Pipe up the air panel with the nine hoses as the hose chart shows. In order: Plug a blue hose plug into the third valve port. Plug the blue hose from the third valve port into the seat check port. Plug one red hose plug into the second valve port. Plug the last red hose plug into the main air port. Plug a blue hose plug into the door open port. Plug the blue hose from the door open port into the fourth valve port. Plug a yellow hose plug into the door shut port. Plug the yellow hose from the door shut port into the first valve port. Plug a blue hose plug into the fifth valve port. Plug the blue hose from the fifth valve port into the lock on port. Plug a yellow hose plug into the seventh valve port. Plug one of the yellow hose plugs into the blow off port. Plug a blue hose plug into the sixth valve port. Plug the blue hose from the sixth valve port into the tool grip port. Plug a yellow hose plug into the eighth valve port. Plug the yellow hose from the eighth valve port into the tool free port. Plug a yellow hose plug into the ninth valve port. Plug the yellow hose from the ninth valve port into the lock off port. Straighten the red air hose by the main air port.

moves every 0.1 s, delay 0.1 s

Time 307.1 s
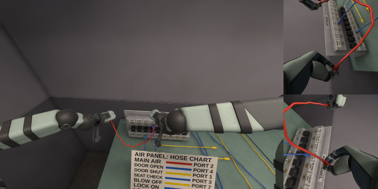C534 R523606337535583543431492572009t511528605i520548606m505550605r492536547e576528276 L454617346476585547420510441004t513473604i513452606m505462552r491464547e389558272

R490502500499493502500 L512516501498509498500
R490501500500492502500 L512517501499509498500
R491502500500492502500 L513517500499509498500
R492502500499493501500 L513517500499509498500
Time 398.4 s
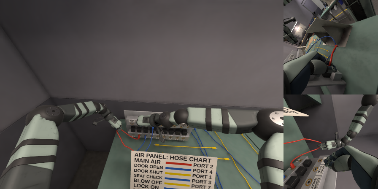C534 R501619339490588547402484508000t512537604i520542605m506543605r492536547e587550286 L458650350504600508410500544000t511462605i513454606m505462555r492464548e420563301

L497503501500498500500
L497502502
L497502502
L498502502500499500500
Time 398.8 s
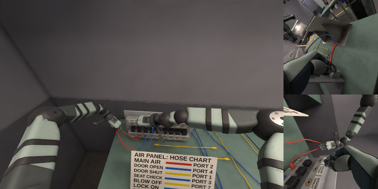C534 R501619339490588547402484508000t512537604i520542605m506543605r492536547e587550286 L457652351504600508410500543000t511462605i513454606m505462555r492464548e420565302

L498503503500498500500
L497503503
L497502502501499500500
L497502503501499500500
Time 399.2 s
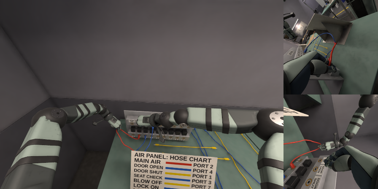C534 R501619339490588547402484508000t512537604i520542605m506543605r492536547e587550286 L456653353504600508409500541000t511462605i513454606m505462555r492464548e420566302

L498502503500498500500
L498502503
L498502503500499500500
L498503503500499500500
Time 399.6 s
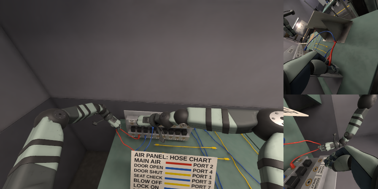C534 R501619339490588547402484508000t512537604i520542605m506543605r492536547e587550286 L455655355504600508408500539000t511462605i513454606m505462555r492464548e421568303

L498502503
L498502503500499500500
L499502503501498500500
L499502503
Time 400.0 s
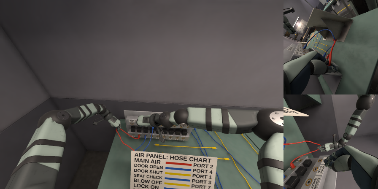C534 R501619339490588547402484508000t512537604i520542605m506543605r492536547e587550286 L454656357503600508407500538000t511462605i513454606m505462555r492464548e422570304

L498502503
L499502503500499499500
L499502503500498499500
L499502504
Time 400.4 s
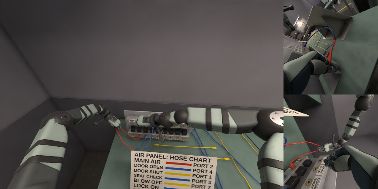C534 R501619339490588547402484508000t512537604i520542605m506543605r492536547e587550286 L454658359504600509407500536000t511462605i513454606m505462555r492464548e423573304

L499501503500499500500
L499501502
L499500501
hold
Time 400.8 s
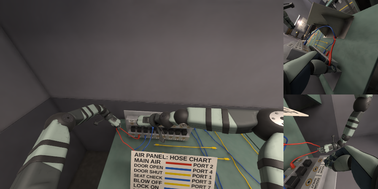C534 R501619339490588547402484508000t512537604i520542605m506543605r492536547e587550286 L454659360504600508406500535000t511462605i513454606m505462555r492464548e424575305

hold
hold
hold
hold
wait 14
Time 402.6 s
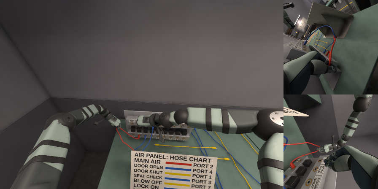C534 R501619339490588547402484508000t512537604i520542605m506543605r492536547e587550286 L454659360504600508406500535000t511462605i513454606m505462555r492464548e424575305

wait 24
R500498499499502500500m499497498
R499497499498503501500t501502498i500501499m500501499r500500501
R498497499497505502500t500491500i501509500m500510500r500499504
R498499499496507502500t500483500i501516500m500515500
